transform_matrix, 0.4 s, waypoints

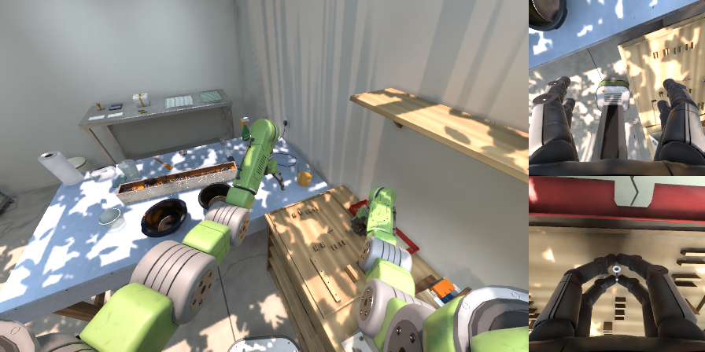R 542 -499 46, 0 0 -100, -92 -40 0, 0, tips 19 -7 146, 18 7 146, -18 7 147, -18 -8 146. L 636 -38 293, 0 0 -100, 0 -100 0, 126, tips 18 74 147, 18 -74 147, -18 -74 147, -18 74 147. Base. Camera 119 -8 837, 73 -4 -69, -6 -100 0
right matrix: 0.399 -0.917 0.002 0.542 -0.917 -0.399 -0.004 -0.499 0.005 0.000 -1.000 0.046; gripper: 0.000; thumb: 0.019 -0.007 0.146; index: 0.018 0.007 0.146; middle: -0.018 0.007 0.147; ring: -0.018 -0.008 0.146
left matrix: 1.000 0.000 -0.002 0.636 0.000 -1.000 0.002 -0.038 -0.002 -0.002 -1.000 0.293; gripper: 0.126; thumb: 0.018 0.074 0.147; index: 0.018 -0.074 0.147; middle: -0.018 -0.074 0.147; ring: -0.018 0.074 0.147
base: 0.000 0.000 0.000

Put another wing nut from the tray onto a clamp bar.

right matrix: 0.399 -0.917 0.000 0.542 -0.917 -0.399 -0.003 -0.499 0.003 0.001 -1.000 0.095; thumb: 0.019 0.000 0.143; index: 0.018 -0.004 0.141; middle: -0.018 -0.006 0.141; ring: -0.018 0.005 0.140
left matrix: 1.000 0.000 -0.001 0.636 0.000 -1.000 0.001 -0.038 -0.001 -0.001 -1.000 0.293
